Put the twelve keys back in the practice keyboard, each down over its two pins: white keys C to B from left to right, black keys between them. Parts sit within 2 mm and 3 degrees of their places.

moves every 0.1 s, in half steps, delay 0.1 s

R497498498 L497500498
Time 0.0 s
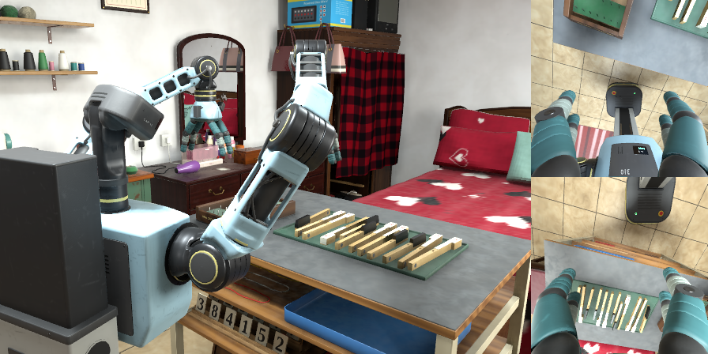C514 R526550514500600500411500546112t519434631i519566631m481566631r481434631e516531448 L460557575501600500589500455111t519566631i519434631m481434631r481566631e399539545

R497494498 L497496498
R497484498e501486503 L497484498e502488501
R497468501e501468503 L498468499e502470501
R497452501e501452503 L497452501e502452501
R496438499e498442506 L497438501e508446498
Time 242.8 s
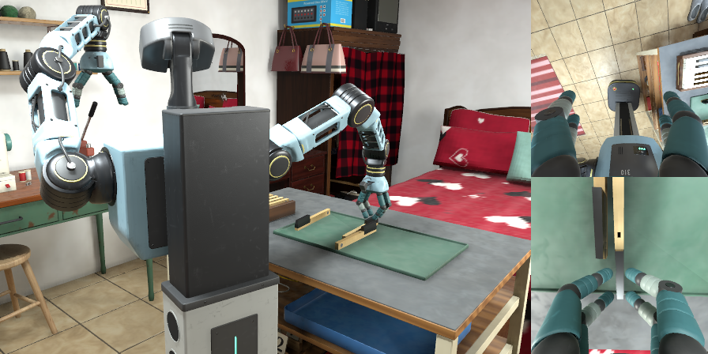C514 R591620621500600501423500564015t519484631i519516631m481516631r481484631e558526564 L385525578500600501583500556111t519566631i519434631m481434631r481566631e382506511

R499514497
R499512497
hold
hold
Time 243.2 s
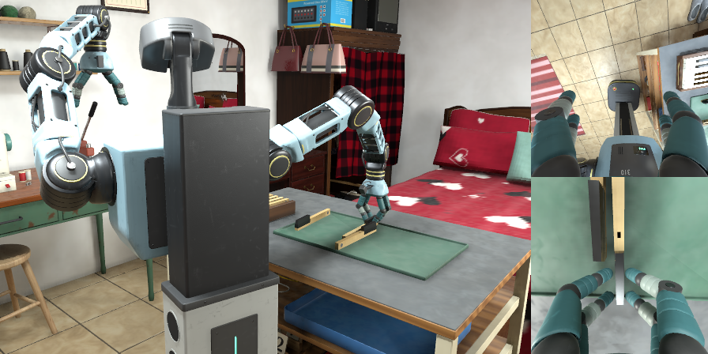C514 R591623621500600501423500564015t519484631i519516631m481516631r481484631e559527564 L385525578500600501583500556111t519566631i519434631m481434631r481566631e382506511

hold
Rt500504500i500495500m500495500r500504500
hold
Rt500504500m500495500r500504500
Rt500504500i500499500m500495500r500504500
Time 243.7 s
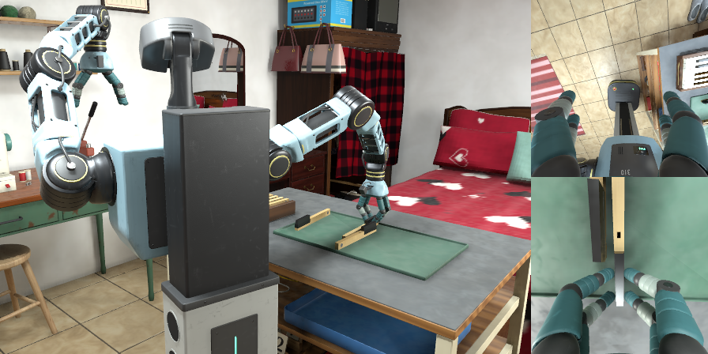C514 R591623621500600501423500564010t519487631i519513631m481513631r481486631e559527564 L385525578500600501583500556111t519566631i519434631m481434631r481566631e382506511

Rt500502499i500496498m500496498r500503499
Rt500506497i500488495m500488495r500510496
Rt500511495i500481491m500482491r500517492
Rt500511495i500481491m500481491r500518491
Rm500482491
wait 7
R499496497
R499494497
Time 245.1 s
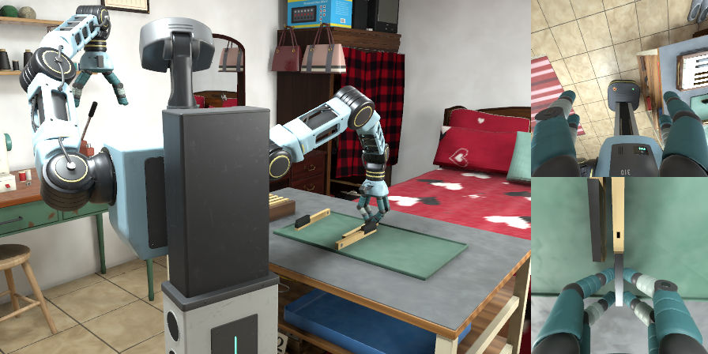C514 R591623621500600501423500564005t519489630i519510630m481510631r481489630e559527564 L385525578500600501583500556111t519566631i519434631m481434631r481566631e382506511

R501490498
R501484498
R501480498
R499474497e501496491
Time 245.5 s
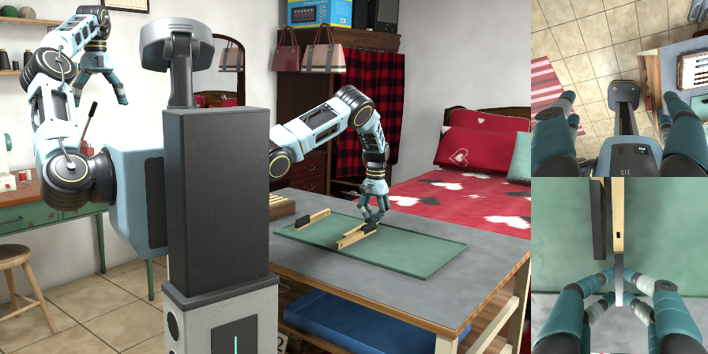C514 R591621621500600501423500564005t519489630i519510630m481510631r481489630e558526564 L385525578500600500583500556111t519566631i519434631m481434631r481566631e382506511

R498470496
R498466496
R499464494
R499464497500498500500
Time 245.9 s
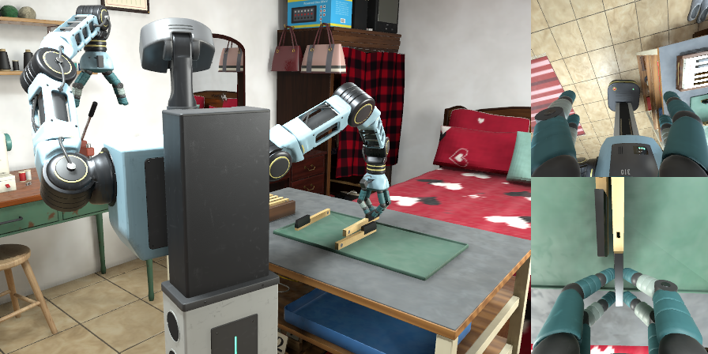C514 R591616621500600501423500564005t519489630i519510630m481510631r481489630e558524562 L385525578500600501583500556111t519566631i519434631m481434631r481566631e382506511

R493458503500494500500
R485452511500490500500
R471450521499480502500
R460450530500472500500
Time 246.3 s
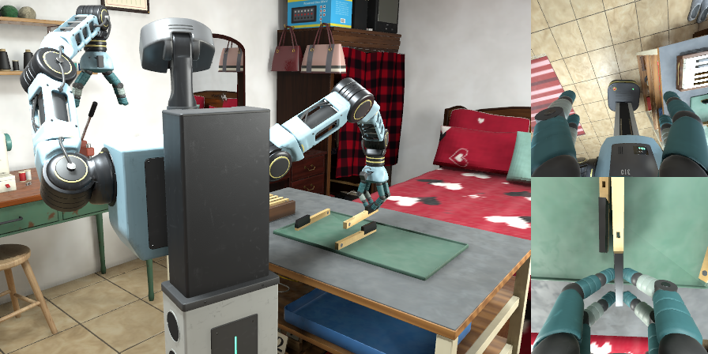C514 R589609623501600501420500560005t519489630i519510630m481510631r481489630e557521561 L385525578500600500583500556111t519566631i519434631m481434631r481566631e382506511

R449458535500462500500
R441466537500458500500
R437472535500454500500
R438476530499452502500
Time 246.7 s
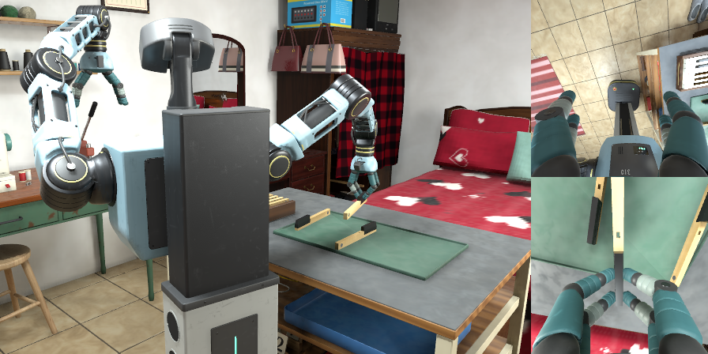C514 R581604628501600501410500543005t519489630i519510630m481510631r481489630e555520561 L385525578500600500583500556111t519566631i519434631m481434631r481566631e382506511

R440480527499452502500
R442484528499452502500
R442486528500454500500
R442488528500454500500
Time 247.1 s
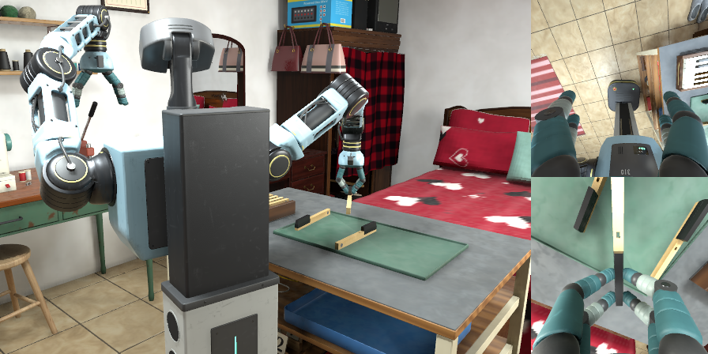C514 R570601634500600500401500514005t519489630i519510630m481510631r481489630e554519564 L385525578500600501583500556111t519566631i519434631m481434631r481566631e382506511

R443490526502452501500
R444492525502452501500
R444494525502452501500
R442496524500454500500
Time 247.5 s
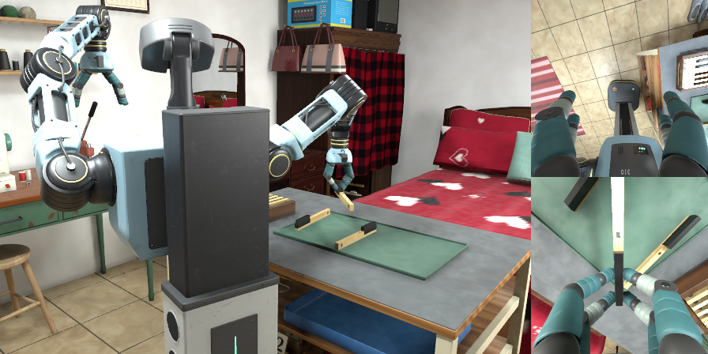C514 R562600638500600501401500490005t519489630i519510630m481510631r481489630e554520565 L385525578500600501583500556111t519566631i519434631m481434631r481566631e382506511

R442496524500454500500
R444496522500454500500
R445498520500452500500
R444500517500452500500
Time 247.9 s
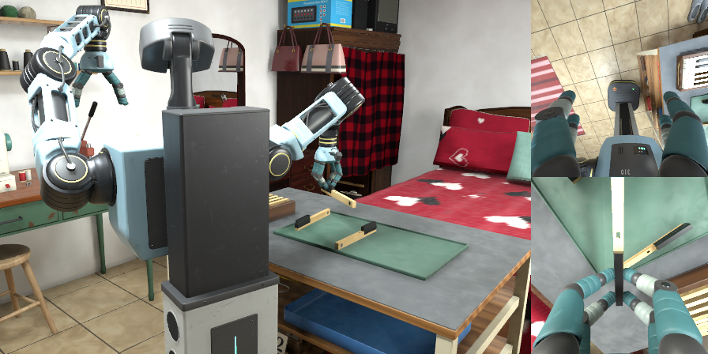C514 R553599643500600501407501464005t519489630i519510630m481510631r481489630e553522568 L385525578500600501583500556111t519566631i519434631m481434631r481566631e382506511

R443500516500452500500e501524520
R440500517502454501500
R439500514502454501500
R439500511499454502500
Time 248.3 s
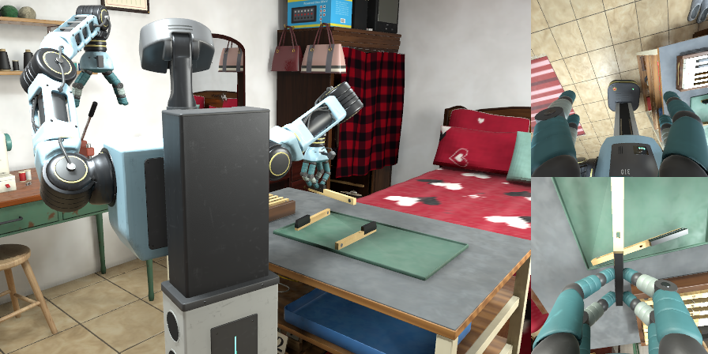C514 R544600646500600501420501440005t519489630i519510630m481510631r481489630e553525571 L385525578500600501583500556111t519566631i519434631m481434631r481566631e382506511

R436500505500452500500
R434498501500452500500
R432496497502452501500
R433496495500452500500
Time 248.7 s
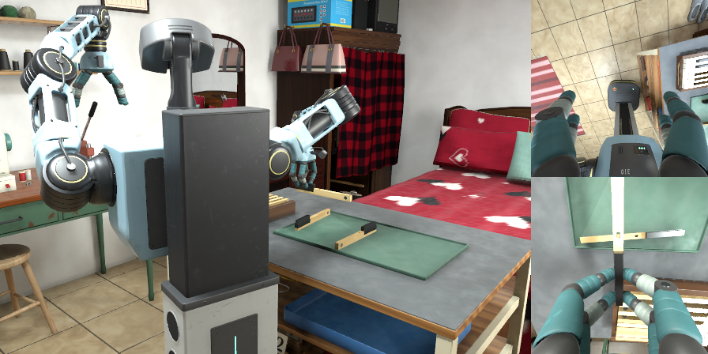C514 R532600647500600500442501419005t519489630i519510630m481510631r481489630e552527575 L385525578500600501583500556111t519566631i519434631m481434631r481566631e382506511

R431498494499454502500
R431500494500454500500
R432500497500454500500
R432498497502452501500
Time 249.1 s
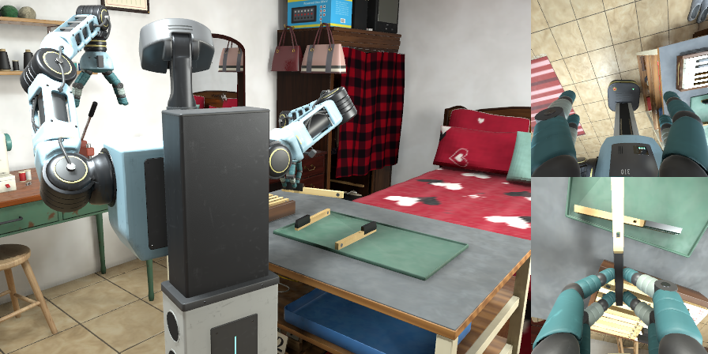C514 R522600647500600500463500407005t519489630i519510630m481510631r481489630e550528577 L385525578500600501583500556111t519566631i519434631m481434631r481566631e382506511

R435496496501452503500
R437496493499452502500
R441496491500454500500
R442496489500452500500i500483492r500518491
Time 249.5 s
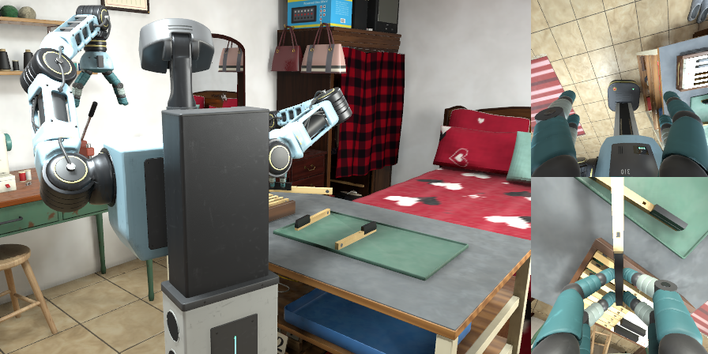C514 R511600647500600500489500401005t519489630i519510630m481510631r481489630e548529580 L385525578500600501583500556111t519566631i519434631m481434631r481566631e382506511

R441498486502452501500
R441500484500452500500
R442500482500454500500
R442498482500454500500
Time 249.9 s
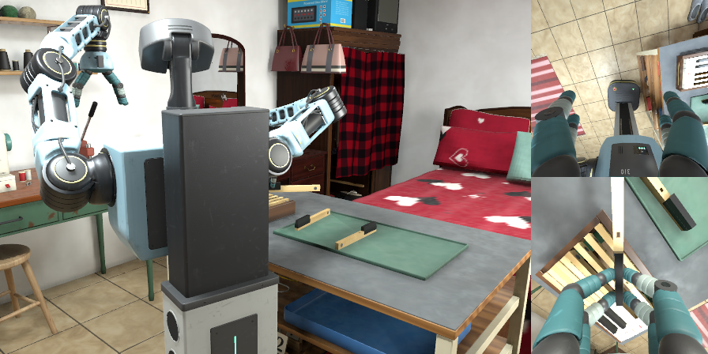C514 R500600645500600500520500402005t519489630i519510630m481510631r481489630e543527584 L385525578500600501583500556111t519566631i519434631m481434631r481566631e382506511

R440496481501454503500
R440498478501452503500
R438500477500452500500
R438502474500454500500
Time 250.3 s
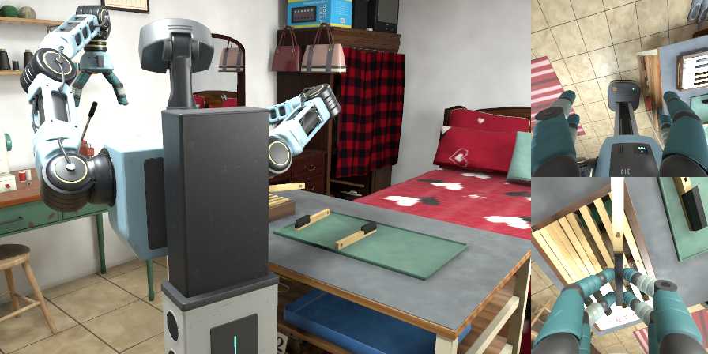C514 R490600642500600500545500411005t519489630i519510630m481510631r481489630e539526586 L385525578500600501583500556111t519566631i519434631m481434631r481566631e382506511

R438504474500456500500
R442506475500460500500
R451512476502466501500
R460518477502474501500
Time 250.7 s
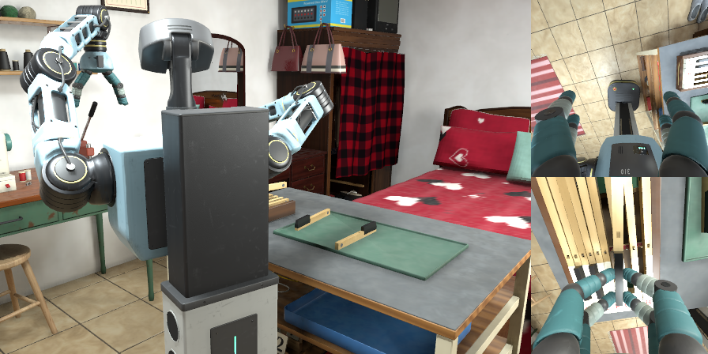C514 R481601638501600500565499424005t519489630i519510630m481510631r481489630e534524588 L385525578500600501583500556111t519566631i519434631m481434631r481566631e382506511

R471524482501484503500
R480524486499490502500
R490518490
R495508494
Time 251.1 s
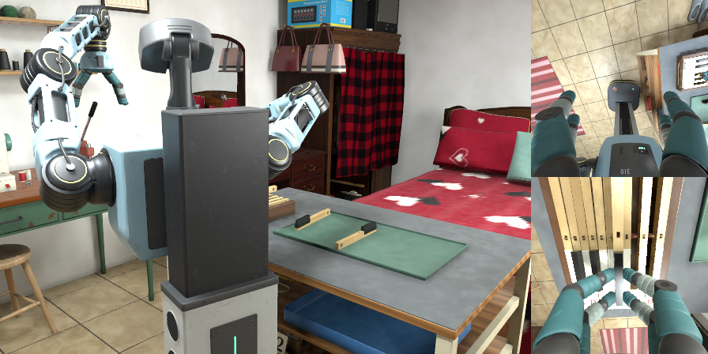C514 R477605636500600499571500429005t519489630i519510630m481510631r481489630e533525589 L385525578500600501583500556111t519566631i519434631m481434631r481566631e382506511

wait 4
R499498497
hold
hold
R499498497501500498500
R499500497
